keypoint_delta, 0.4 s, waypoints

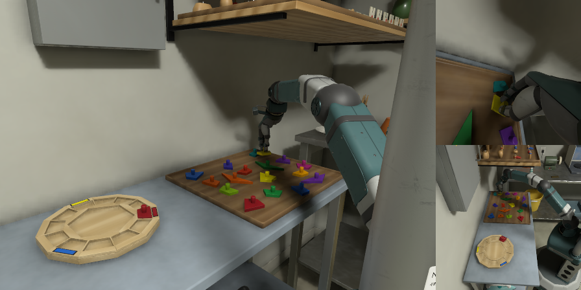R 185 313 1050, 2 99 -14, -13 14 98, 6, tips 15 35 124, 24 56 126, 7 57 125. Base. Camera 367, 0 28 96, 100 -1 0

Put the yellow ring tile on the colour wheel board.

R500480500499500506500499494t501503500i500497499m500498499 B500500499
